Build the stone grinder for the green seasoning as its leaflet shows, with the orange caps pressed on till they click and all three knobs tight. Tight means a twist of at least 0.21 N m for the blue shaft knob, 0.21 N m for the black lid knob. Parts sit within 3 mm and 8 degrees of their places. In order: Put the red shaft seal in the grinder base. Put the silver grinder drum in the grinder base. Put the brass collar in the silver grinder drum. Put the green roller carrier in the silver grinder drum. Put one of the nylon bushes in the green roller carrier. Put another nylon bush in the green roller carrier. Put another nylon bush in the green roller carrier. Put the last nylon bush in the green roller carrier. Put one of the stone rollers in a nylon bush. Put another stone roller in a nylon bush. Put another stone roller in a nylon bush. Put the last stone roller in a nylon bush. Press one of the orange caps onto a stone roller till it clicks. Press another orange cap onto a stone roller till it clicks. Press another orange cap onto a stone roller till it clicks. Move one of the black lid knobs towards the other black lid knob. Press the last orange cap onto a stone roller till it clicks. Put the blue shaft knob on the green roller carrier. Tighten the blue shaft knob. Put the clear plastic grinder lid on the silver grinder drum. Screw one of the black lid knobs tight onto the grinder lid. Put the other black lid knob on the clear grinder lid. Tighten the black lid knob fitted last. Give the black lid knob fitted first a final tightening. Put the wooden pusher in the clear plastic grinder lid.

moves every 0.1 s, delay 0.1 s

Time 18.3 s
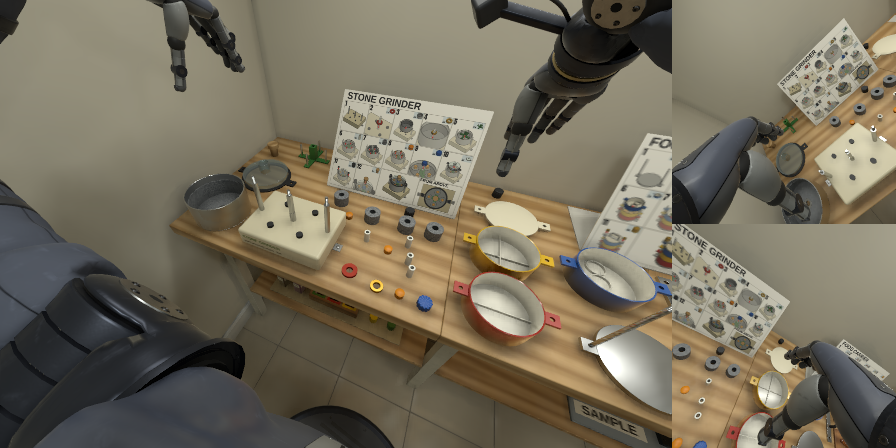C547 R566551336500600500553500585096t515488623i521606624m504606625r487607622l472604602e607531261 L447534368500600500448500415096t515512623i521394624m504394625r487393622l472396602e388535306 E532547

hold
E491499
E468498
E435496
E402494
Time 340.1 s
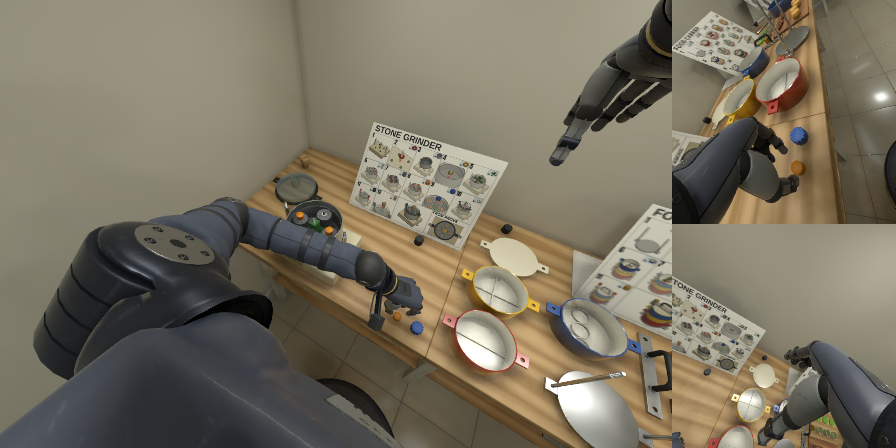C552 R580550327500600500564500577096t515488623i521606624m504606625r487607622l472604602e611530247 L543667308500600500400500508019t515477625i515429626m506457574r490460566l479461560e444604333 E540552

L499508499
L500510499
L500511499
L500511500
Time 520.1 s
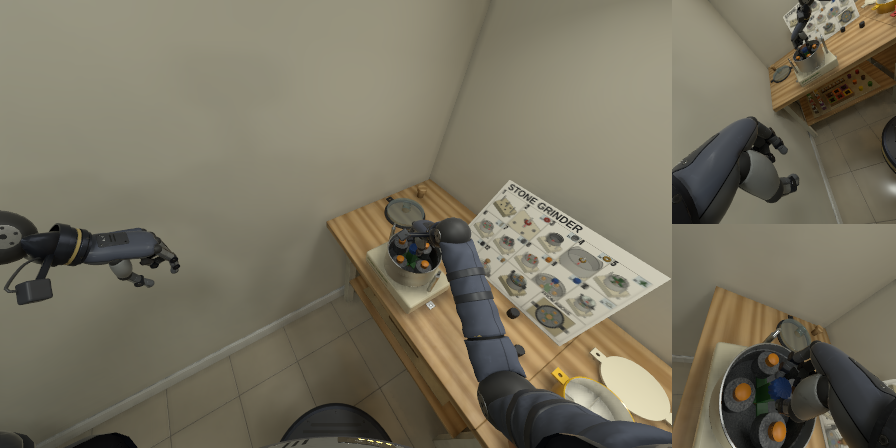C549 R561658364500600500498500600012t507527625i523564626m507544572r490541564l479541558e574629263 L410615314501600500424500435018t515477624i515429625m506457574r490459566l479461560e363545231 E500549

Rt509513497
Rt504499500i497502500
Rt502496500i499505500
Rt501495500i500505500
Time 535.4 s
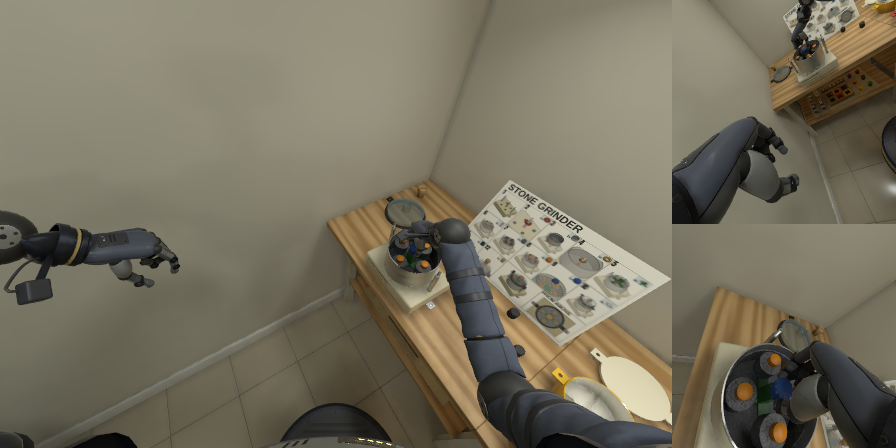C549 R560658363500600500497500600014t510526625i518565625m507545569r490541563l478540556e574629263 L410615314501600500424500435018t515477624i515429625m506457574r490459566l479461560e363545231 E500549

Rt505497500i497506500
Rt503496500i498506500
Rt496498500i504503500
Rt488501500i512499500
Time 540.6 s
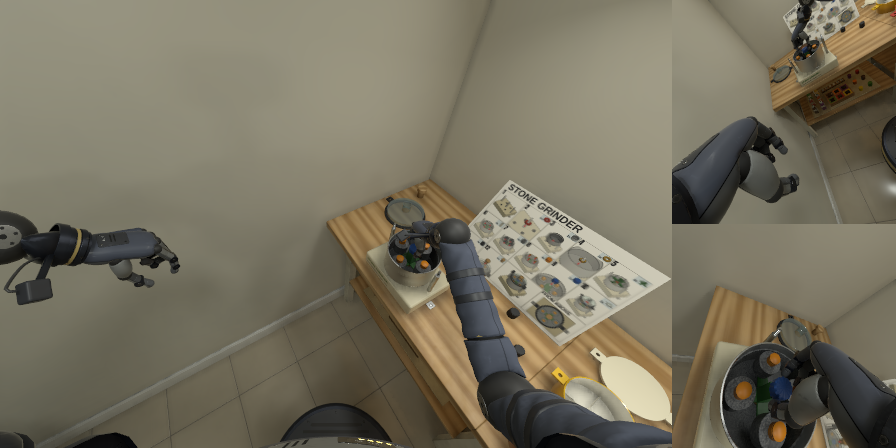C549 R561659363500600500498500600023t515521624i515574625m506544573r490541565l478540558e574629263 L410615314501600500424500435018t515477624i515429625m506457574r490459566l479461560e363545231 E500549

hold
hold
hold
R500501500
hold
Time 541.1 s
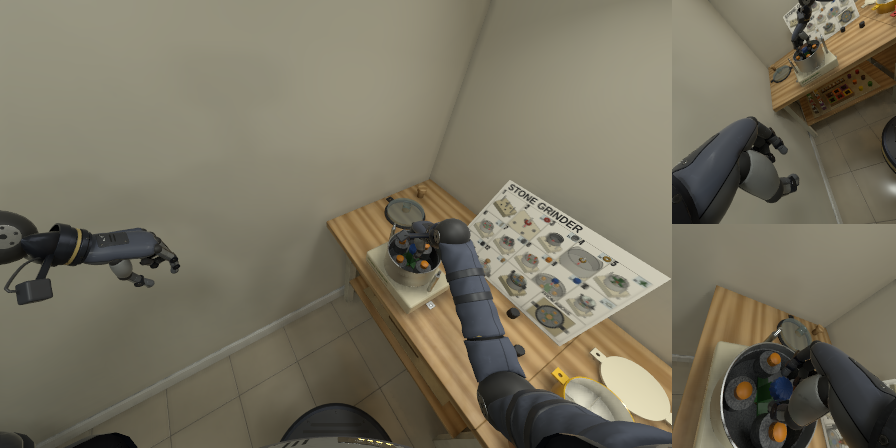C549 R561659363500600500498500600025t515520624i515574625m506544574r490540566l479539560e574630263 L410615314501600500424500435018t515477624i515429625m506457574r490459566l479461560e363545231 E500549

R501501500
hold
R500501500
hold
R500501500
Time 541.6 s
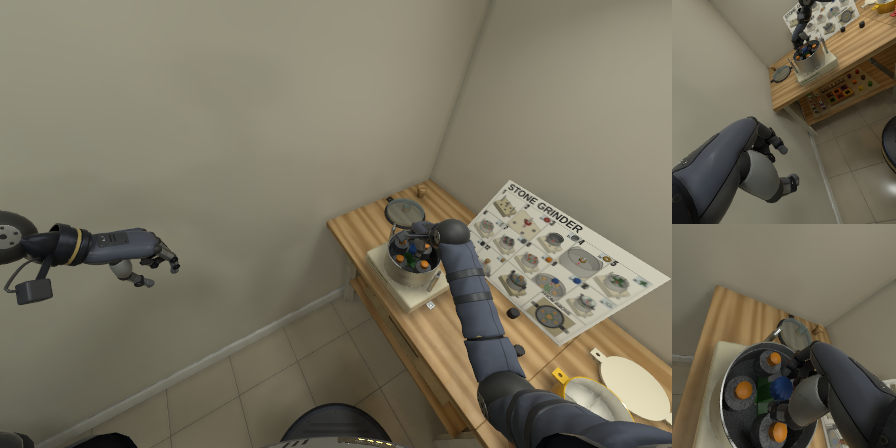C549 R561659364500600500498500600025t515519624i515574625m506544574r490540566l479539560e574630263 L410615314501600500424500435018t515477624i515429625m506457574r490459566l479461560e363545231 E500549

hold
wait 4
R500499500
R500498500
R500497500
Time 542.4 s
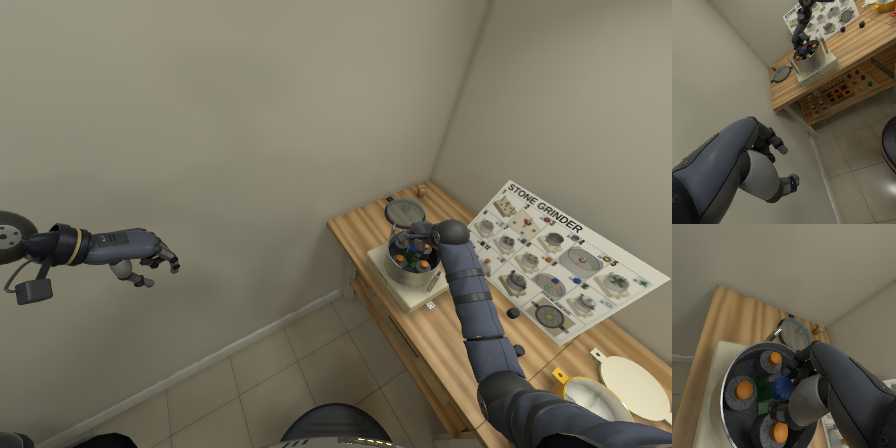C549 R561660364500600500498500600025t515519624i515574625m506544574r490540566l479539560e574630263 L410615314501600500424500435018t515477624i515429625m506457574r490459566l479461560e363545231 E500549

hold
R500498499
hold
hold
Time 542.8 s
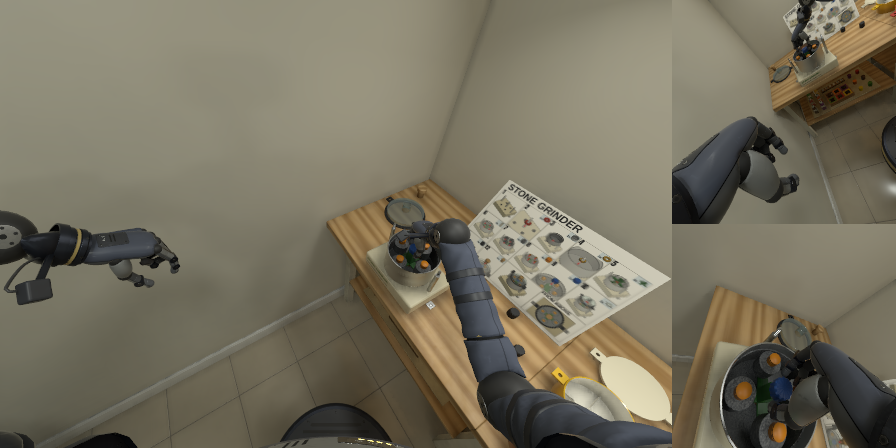C549 R561659363500600500498500600025t515519624i515574625m506544574r490540566l479539560e574629263 L410615314501600500424500435018t515477624i515429625m506457574r490459566l479461560e363545231 E500549

hold
Rt500505500i500496500
hold
Ri500496500
Rt500503500i500496500
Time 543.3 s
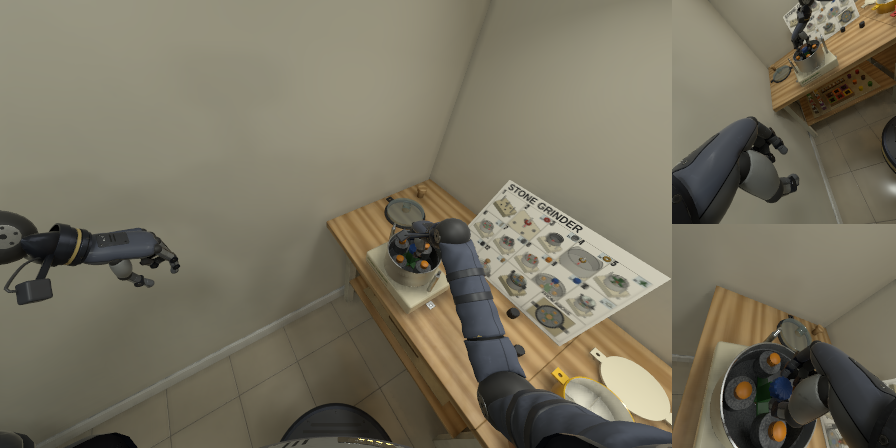C549 R561658363500600500498500600019t515524624i515571625m506544574r490540566l479539560e574630263 L410615314501600500424500435018t515477624i515429625m506457574r490459566l479461560e363545231 E500549

Rt500503500i500496500
Rt500503500i500496500
Rt500501500i500499500
Rt500505499i500495499m500500499r500500498l500500499
Rt500509498i501491498m500500497r500500497l500500497
Rr500500497
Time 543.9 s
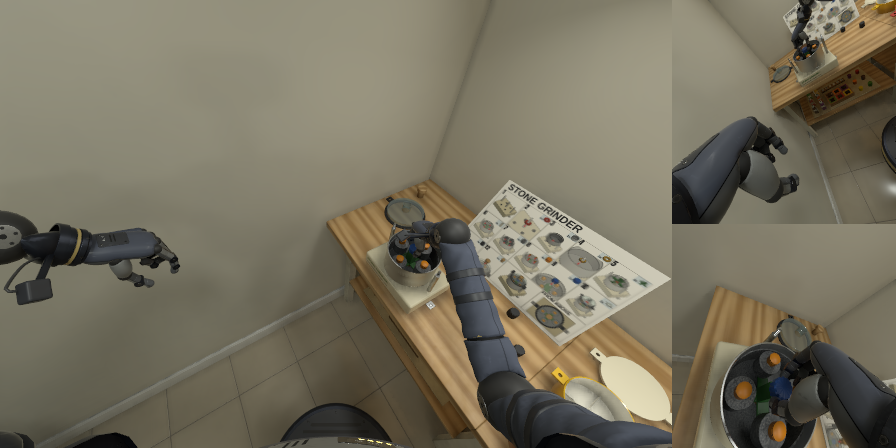C549 R561658363500600500498500600016t516525624i515568625m506544573r490540565l479539559e574630263 L410615314501600500424500435018t515477624i515429625m506457574r490459566l479461560e363545231 E500549

Rt500510498i501490498m500500497r500500497l501500497
Rm500500497r500500497
Rt500510498m500500497r500500497l501501498
Ri501490497m500500497r500500497l500500498
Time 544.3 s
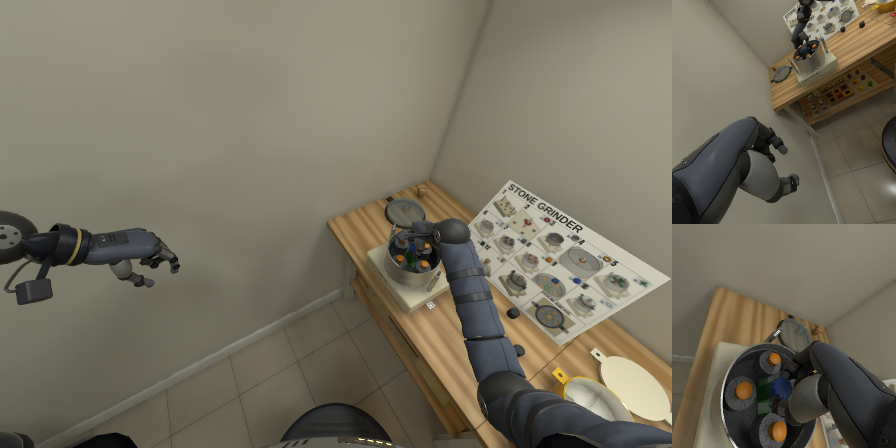C549 R561658363500600500498500600015t516526624i515567625m506544569r490540561l479539555e574630263 L410615314501600500424500435018t515477624i515429625m506457574r490459566l479461560e363545231 E500549

Rt500511497m500500497l500500498
Ri501489497m500500497r500501497l500500498
Rm500500497l500501498
Rm500500497
Rt501512497m500501498r500501498l500501499
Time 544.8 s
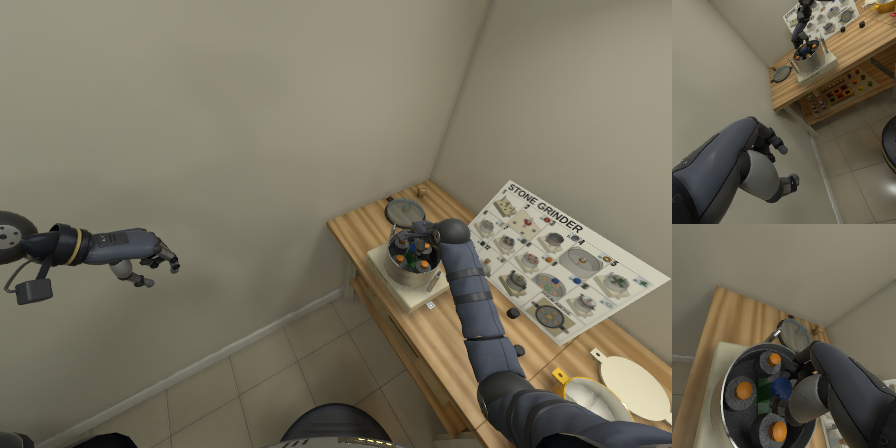C549 R561658363500600500498500600015t515526624i515567625m506544565r490541558l479540552e574630263 L410615314501600500424500435018t515477624i515429625m506457574r490459566l479461560e363545231 E500549

Ri502488497l500501499
hold
Rr499502499
hold
Rt500513497
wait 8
R501500500500503500500
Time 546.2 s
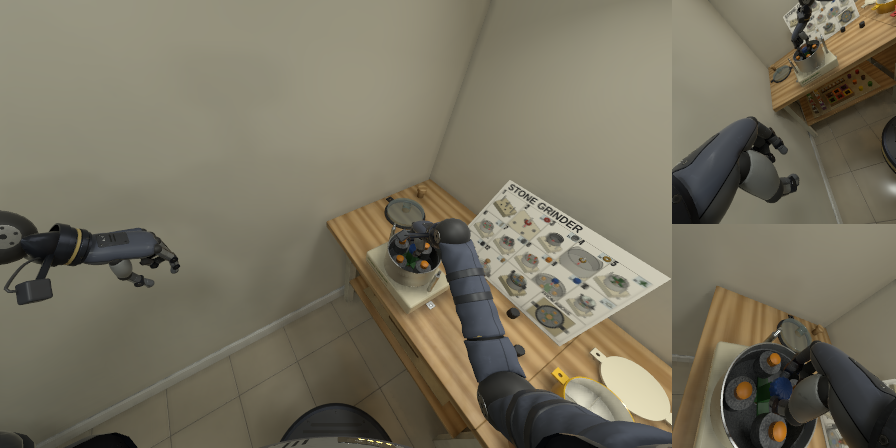C549 R561658363500600500498500600015t516526624i515567625m506545563r490543556l478541551e574630263 L410615314501600500424500435018t515477624i515429625m506457574r490459566l479461560e363545231 E500549

R501500500500510500500
R500500500500514500500
R500500500500515500500
R500500500500516500500
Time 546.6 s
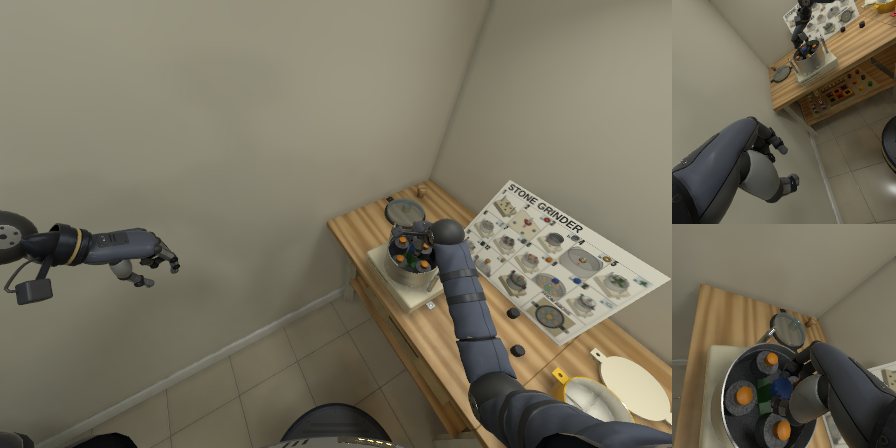C549 R560659363500600500513500599015t513526624i516567625m506545563r490543556l478541551e571630263 L410615314501600500424500435018t515477624i515429625m506457574r490459566l479461560e363545231 E500549

R501500500500516500500t505512497
R501500500500515499500
R500500500499516499500
R501500500499516500500t507513497
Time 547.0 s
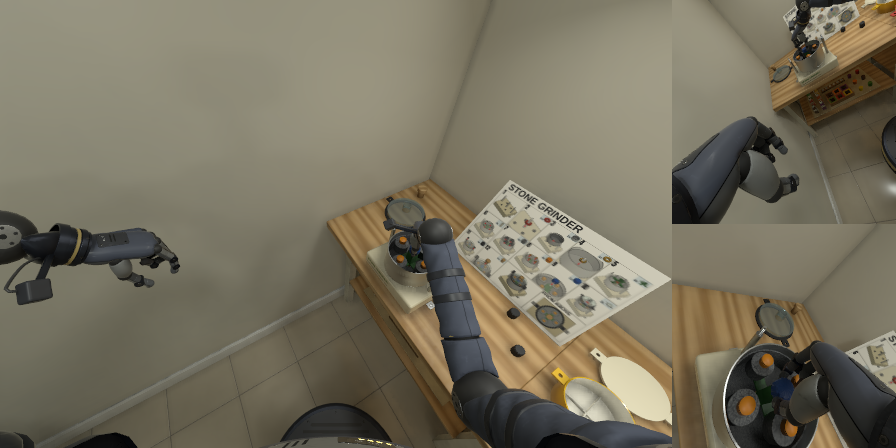C549 R560658364500600500535500594014t512527624i516566625m506545563r490543556l478541551e564631263 L410615314501600500424500435018t515477624i515429625m506457574r490459566l479461560e363545230 E500549

R501500499500514500500
R501500499500510499500t503510498
R501500500500506499500
R501500499500505500500
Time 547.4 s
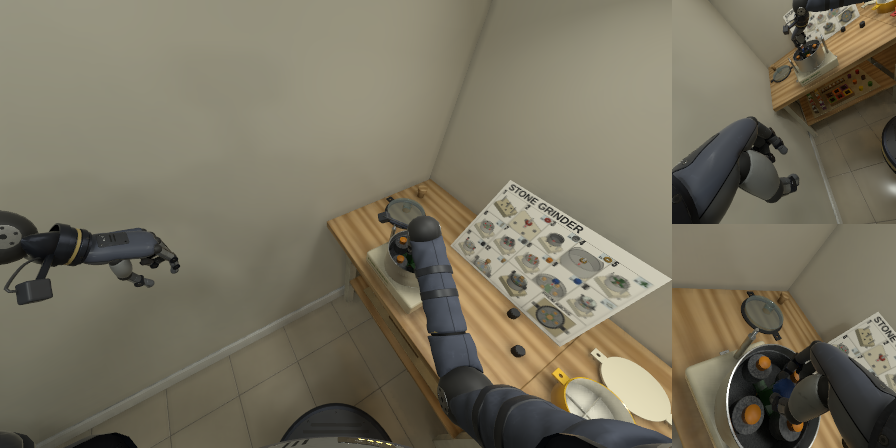C549 R559658364500600500551500586011t517529624i516565625m506545563r490543556l478541551e558630265 L411615314501600500424500435018t515477624i515429625m506457574r490459566l479461560e363545230 E500549

R501500499499505500500
R501500500499506500500
R500500500500506500500t499507498i500489497
R500500499500505500500
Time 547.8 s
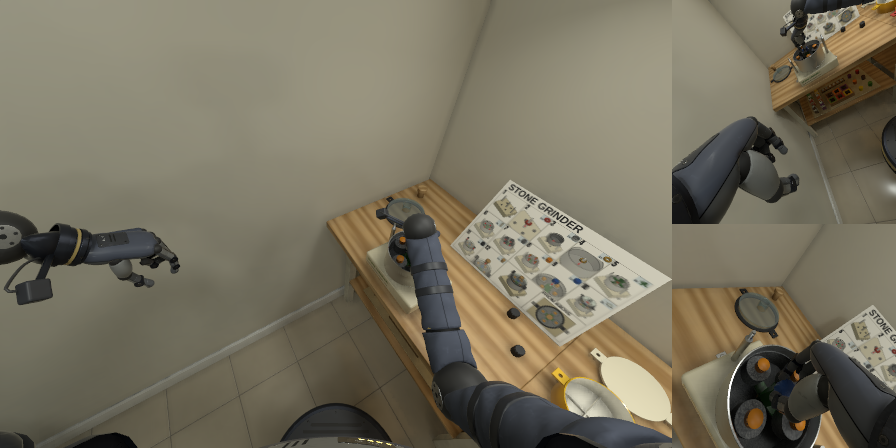C549 R559659365500600500558500582008t519532623i516564625m506545563r490543556l478541551e555630266 L410615314501600500424500435018t515477624i515429625m506457574r490459566l479461560e363545230 E500549

R501500498500505500500i501491497
R501500499499507500500
R500500500499512500500
R501499500500515500500t499506498
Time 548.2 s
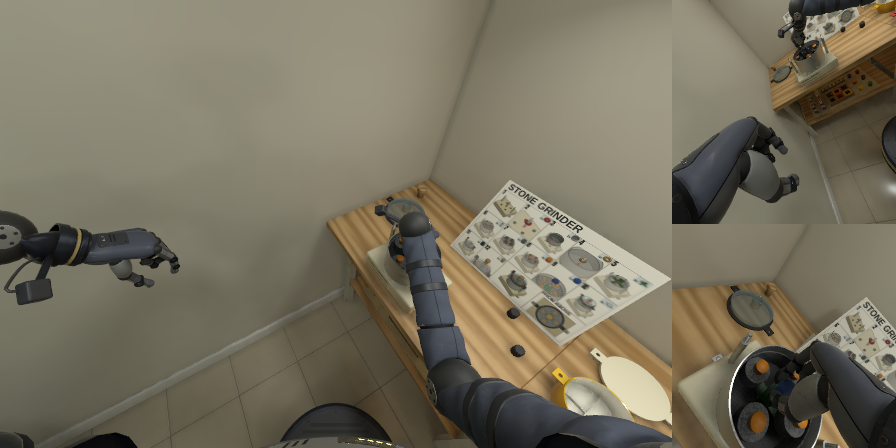C549 R559659365500600500566501576007t518532623i516563624m506545563r490543556l478541551e553629268 L410615314501600500424500435018t515477624i515429625m506457574r490459566l479461560e363545230 E500549

R501499500500512500500t499507498i500490498
hold
Rt500507498
Rt499508498i502490497
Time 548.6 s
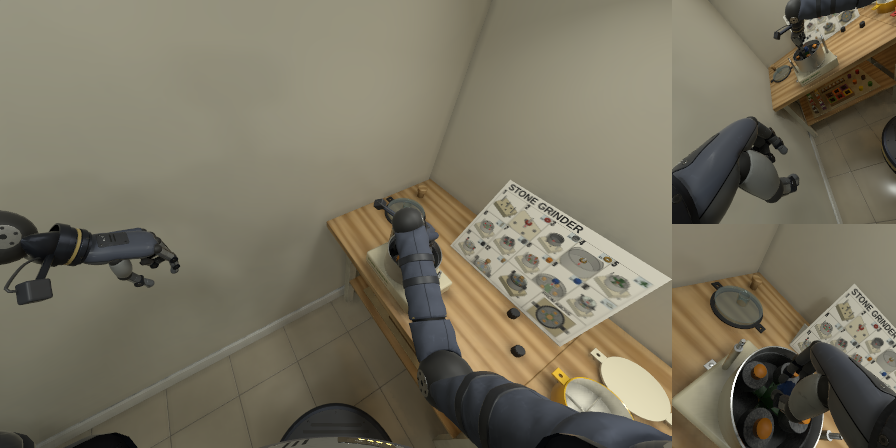C549 R559659366499600500575500566004t518534623i516561624m506545563r490543556l478541551e549628270 L410615314501600500424500435018t515477624i515429625m506457574r490459566l479461560e363545230 E500549

hold
R501499499500500500500t498506499i501493498m500500501r500500501
Rt497497500i499501499m500500502r500499502l500500503
Rt497488501i499510501m500500506r500498505l501498507
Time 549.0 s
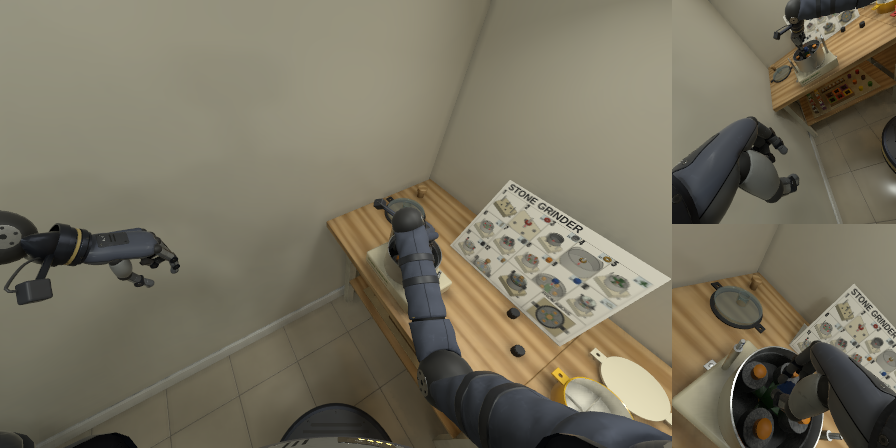C549 R559658366499600500575500566003t518535623i516560624m507545563r490543556l478541551e549627271 L410615314501600500424500435018t515477624i515429625m506457574r490459566l479461560e363545230 E500549

Rt497486501i499513501m500499506r500498508l500499505
Rt497487501i499512501m500499505l500499503
Rt499494500i499505500r500499505l500500502
R499500500t500498500i500501500m500500505r500500502
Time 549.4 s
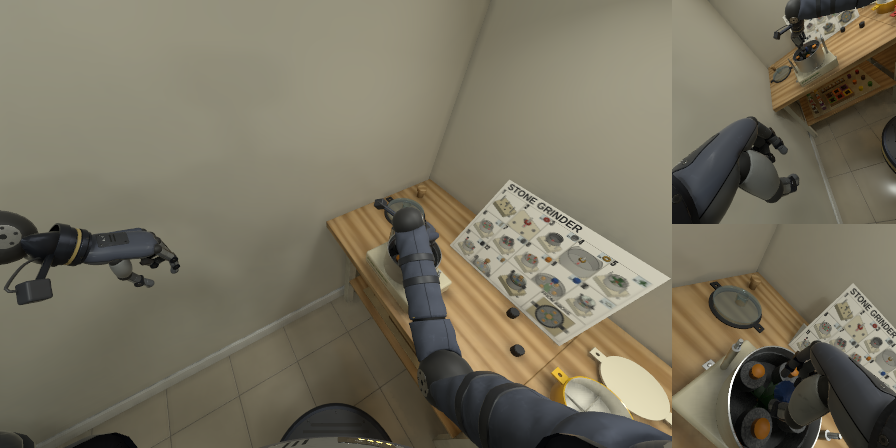C549 R559658366499600500575500566023t515520624i515573625m507544570r490541564l478540557e549628271 L410615315501600500424500435018t515477624i515429625m506457574r490459566l479461560e363545231 E500549

hold
Rt500501500l500500501
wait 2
Rl501499501
hold
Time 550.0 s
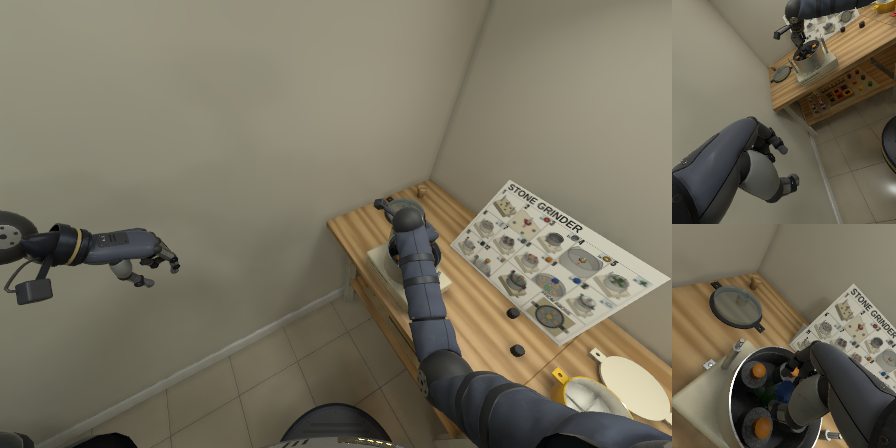C549 R559658366499600500575500566023t515521624i515574625m507544574r490540566l479539560e549628271 L410615314501600500424500435018t515477624i515429625m506457574r490459566l479461560e363545231 E500549

hold
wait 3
R501500499500493500500
R501500497500481500500
R503500496500472500500
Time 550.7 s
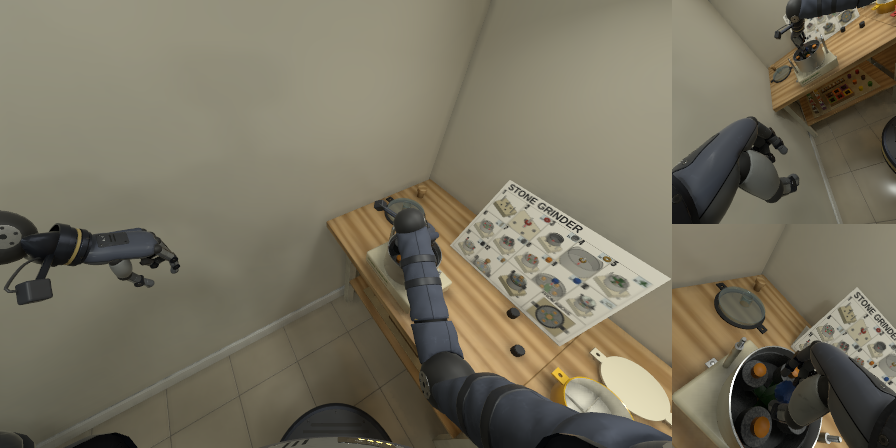C549 R559658366500600500570500572023t515521624i515574625m507544574r490540566l479539560e550628270 L410615314501600500424500435018t515477624i515429625m506457574r490459566l479461560e363545230 E500549

R504500497500471501500
R503500498501473501500
R502500498501475500500
R502500499500476500500
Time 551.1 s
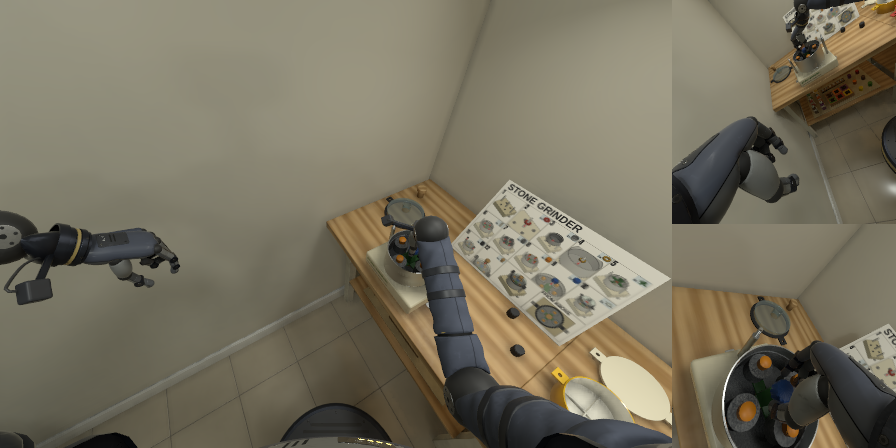C549 R560659365499600500534500594023t515521624i515574625m507544574r490540566l479539560e560631265 L410615315501600500424500435018t515477624i515429625m506457574r490459566l479461560e363545231 E500549

R502500499500476501500
R502500499500477501500
R501500499500478501500
R501500500500478501500
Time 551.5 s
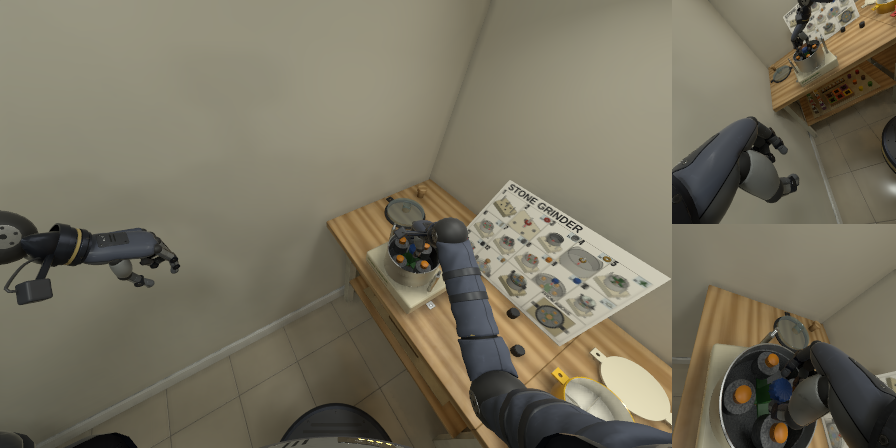C549 R561658364499600500495500600023t515521624i515574625m507544574r490540566l479539560e573629264 L410615315501600500424500435018t515477624i515429625m506457574r490459566l479461560e363545231 E500549

R501500499500477500500
R500499499500477500500
R500500499500477501500
R501500500500477501500
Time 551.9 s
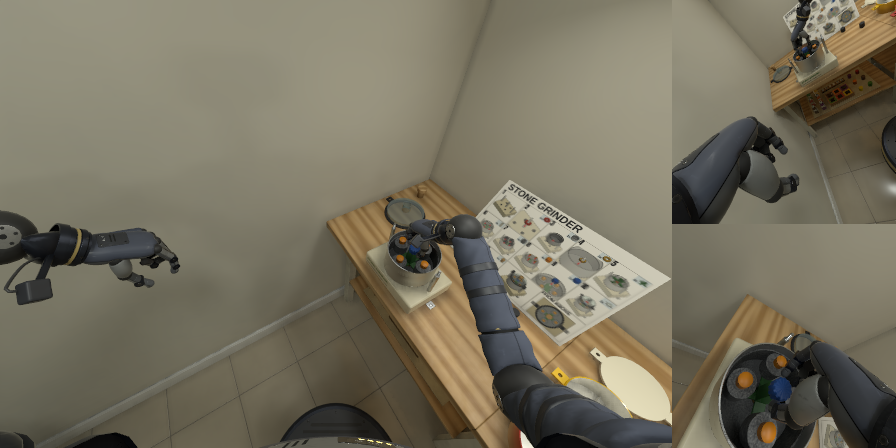C549 R561658364500600499466500594023t515521624i515574625m507544574r490540566l479539560e580627265 L410615314501600500424500435018t515477624i515429625m506457574r490459566l479461560e363545231 E500549

R501500500500475501500
R500500499500473500500
R500500500500473500500
R500500500500472501500
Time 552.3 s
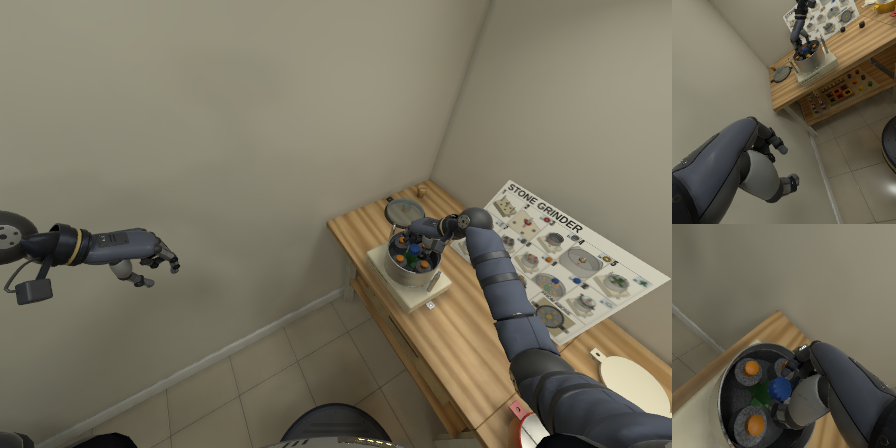C549 R561659363500600499429500570023t515521624i515574625m507544574r490540566l479539560e588621272 L410615314501600500424500435018t515477624i515429625m506457574r490459566l479461560e363545231 E500549

R500499500500470501500
R500499500500470500500
R500500500500476500500
R500500499500487500500
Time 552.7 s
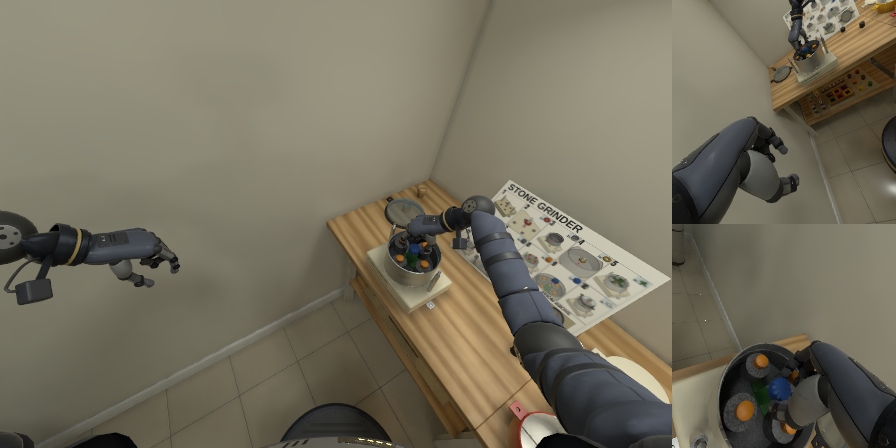C549 R561658363500600499407500535023t515521624i515574625m507544574r490540566l479539560e590614281 L410615314501600500424500435018t515477624i515429625m506457574r490459566l479461560e363545230 E500549

hold
hold
hold
hold
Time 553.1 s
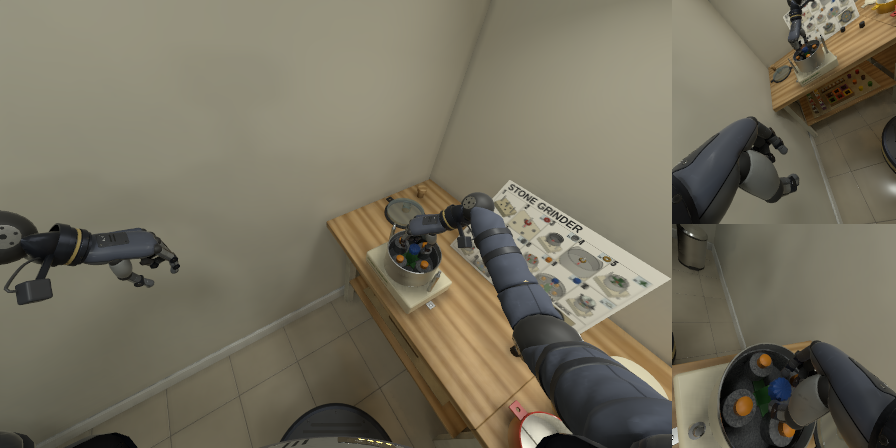C549 R561658363500600499405500532023t515521624i515574625m507544574r490540566l479539560e590614282 L410615315501600500424500435018t515477624i515429625m506457574r490459566l479461560e363545231 E500549

hold
hold
Rt500504500i500495500
hold
Ri500495500
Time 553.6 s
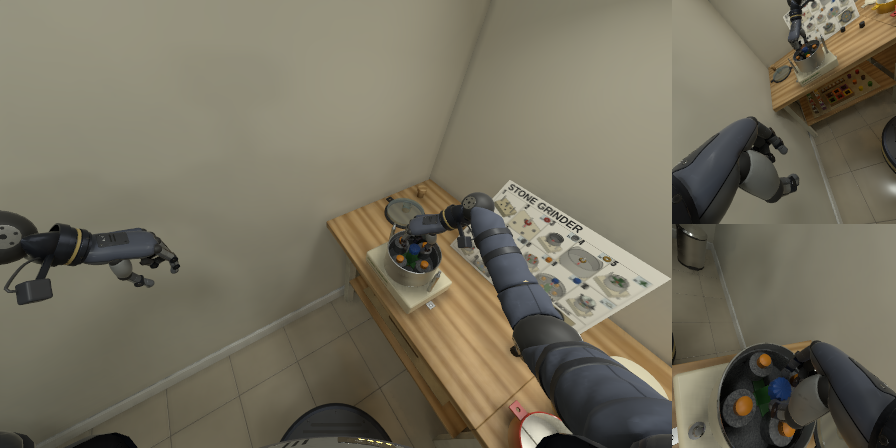C549 R561658363500600499405500532020t515522624i515571625m507544574r490540566l479539560e590614282 L410615314501600500424500435018t515477624i515429625m506457574r490459566l479461560e363545231 E500549

Rt500498500i500495500
Ri500495500
Ri500495500
Rt500504500i500496499l500500499
R500500500t501510499i501492498m500500497r500500498l500500498
Rt501514497i502489496r500500497l501500497
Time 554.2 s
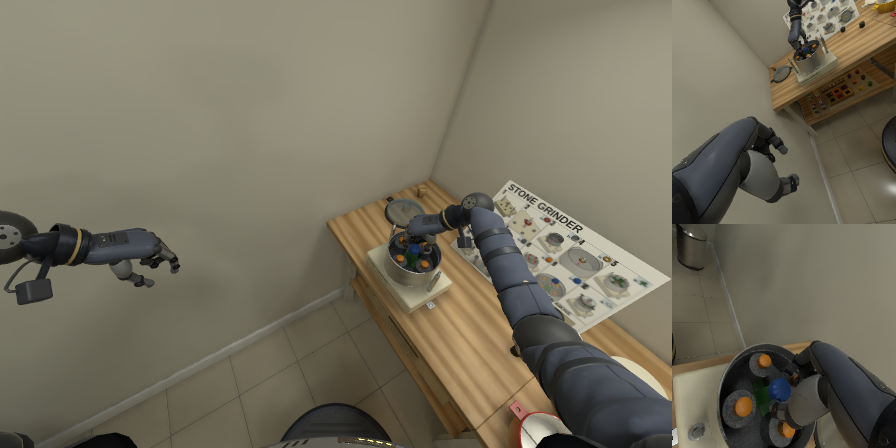C549 R561658363500600499405500532017t515522624i515565626m507544574r490540566l479539559e590614282 L410615314501600500424500435018t515477624i515429625m506457574r490459566l479461560e363545231 E500549

Rm500500497r500500497
Rt501514497i502487496m500500497r500500497l501500497
Rm500500497r500500497
Rm500500497l500500498
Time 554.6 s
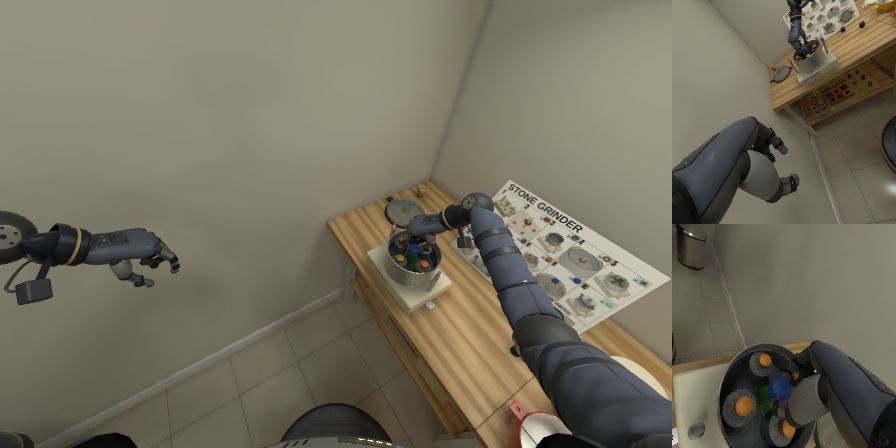C549 R561658363500600499405500532016t515524624i516565625m507544569r490540561l479539555e590614282 L410615314501600500424500435018t515477624i515429625m506457574r490459566l479461560e363545230 E500549

Rm500500497r500500497l500500498
hold
Rm500500497r500501497l500501498
hold
Rm500500497l500501499
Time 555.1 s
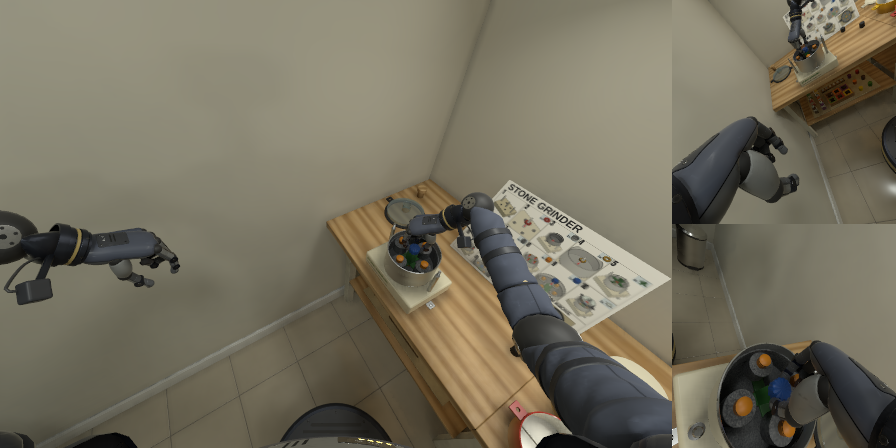C549 R561658363500600499405500532016t515524624i516565625m507544566r490540558l479539553e590614282 L410615314501600500424500435018t515477624i515429625m506457574r490459566l479461560e363545230 E500549

hold
Rm500501498r500501499l500501499
hold
hold
Rr499501499l500501499
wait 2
R500500500500506500500
